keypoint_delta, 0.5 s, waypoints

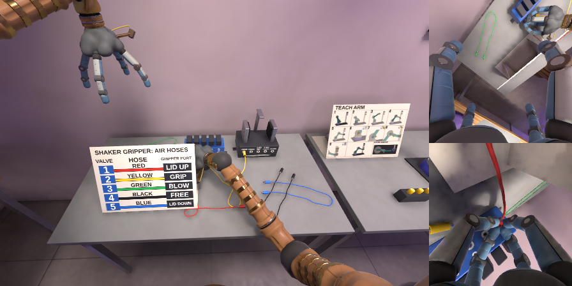R -126 719 646, -55 56 62, -35 -83 44, 6, tips 0 -16 177, 16 5 177, 0 10 174, -12 -1 174. L -361 305 633, 0 100 0, 100 0 4, 195, tips 0 110 179, 110 0 179, 0 -110 179, -110 0 179. Base. Camera 781, 0 70 72, 100 0 0

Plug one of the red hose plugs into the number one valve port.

R500501502498495503502505497t500506497i492495496m500498498r502501499 L500500500500500500500500500 B500500500
